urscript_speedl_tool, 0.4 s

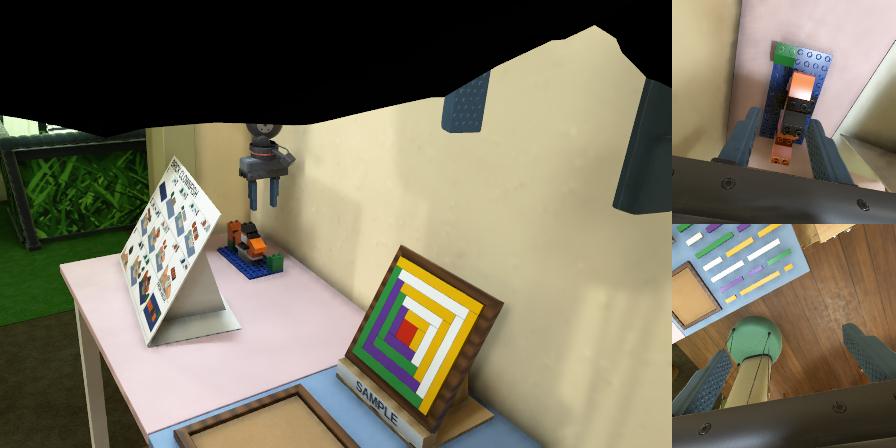R 93 54 248, 0 100 0, 35 0 -94, 110. L -149 503 1343, 1 100 0, -81 1 -58, 45. Base. Camera 672, 2 38 93, 100 -6 0

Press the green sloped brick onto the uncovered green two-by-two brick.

speedl(in_tool([0.000, -0.002, -0.001, 0.00, 0.00, 0.00]), a=5) # right
rq_move(0) # right
speedl(in_tool([-0.139, 0.030, -0.137, 0.00, 0.00, 0.00]), a=5) # left
rq_move(150) # left
set_base([0.000, 0.000, 0.000])
